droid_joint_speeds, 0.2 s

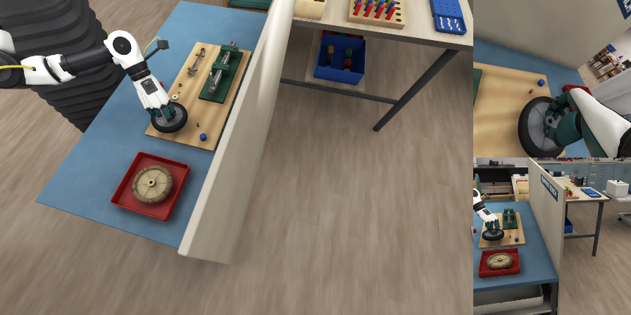R joints -7 44 102 6 -84 81, 368 -535 71, 0 0 -100, 32 -95 0, 15, tips 14 30 124, 24 60 125, 5 60 125, -10 41 57, -22 41 51. Torso joints 380. Base. Camera 465 -1047 647, 12 44 -89, 96 -29 -2

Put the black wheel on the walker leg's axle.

[-0.04, 0.12, 0.11, 0.12, -0.04, 0.03, 1.00, 0.000, 0.000, 0.000, 0.000, 0.000, 0.000, 0.000, 0.000, 0.000, 0.000, 0.000, 0.000, 0.000, 0.000, 0.000, 0.000, 0.000, 0.000, 0.00]
